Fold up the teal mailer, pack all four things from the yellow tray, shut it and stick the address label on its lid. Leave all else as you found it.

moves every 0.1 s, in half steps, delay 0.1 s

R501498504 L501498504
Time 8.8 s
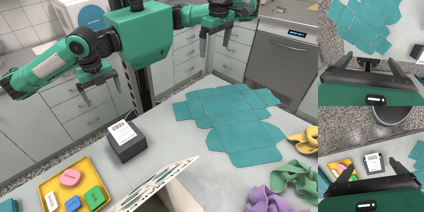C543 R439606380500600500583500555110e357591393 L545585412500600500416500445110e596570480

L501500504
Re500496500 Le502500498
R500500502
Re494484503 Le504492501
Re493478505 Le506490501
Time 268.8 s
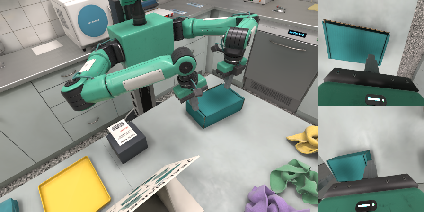C543 R522626377524597500411522461000e422593375 L563627408500600500589500545000e604593490

R418486493503510479500 L512484464
R418488495501508480500 L509490470
R417490497501508480500 L505496479
R418490497501508480500 L502498489
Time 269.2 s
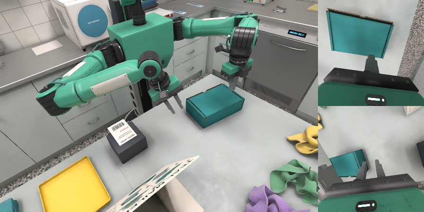C543 R504624376539592498413536468026e397598376 L565624400500600500589500545000e600591485

R420490496503508479500
R420492496503510479500
R418494497503510479500
R417494501502510477500
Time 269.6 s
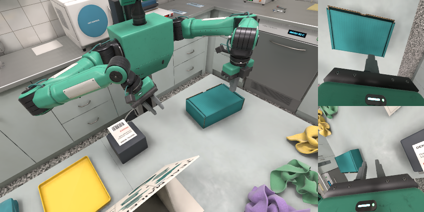C543 R486622375553585496418550474026e372604384 L566624399500600500589500545000e599591483

R419494503502512473500
R423494502502512471500
R425496502501512469500
R425498500501514467500
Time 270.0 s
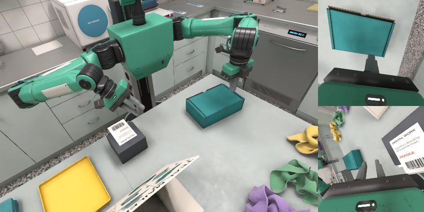C543 R469621374569572491428567482026e348608400 L565624399500600500589500545000e599591483

R423500500501514469500
R423504502503514469500e425500613
R426506504503514467500e435502614
R430510503501514467500e449506609
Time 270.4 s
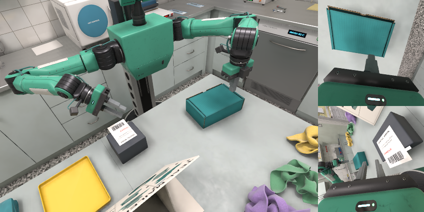C543 R452622374583554484444582490026e329608425 L565625399500600500589500545000e599591483

R438512504501514467500
R446518507503514469500
R454518505501514469500
R467520507501514467500
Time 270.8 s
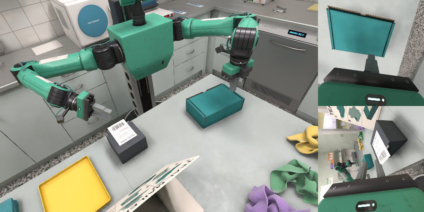C543 R439625375591533475465594496026e319610448 L566624399500600500589500545000e599591483

R477522510501514467500
R485534508501514469500
R491544508501512469500
R497542507502510475500
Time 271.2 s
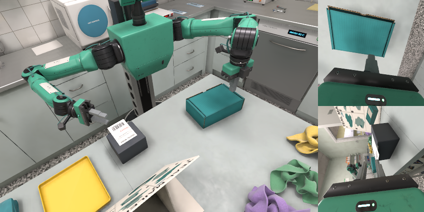C543 R434632376593510465489599499026e318623461 L565624399500600500589500545000e599591483

R499534506501508482500e516576526
R501518506e512544514
hold
hold
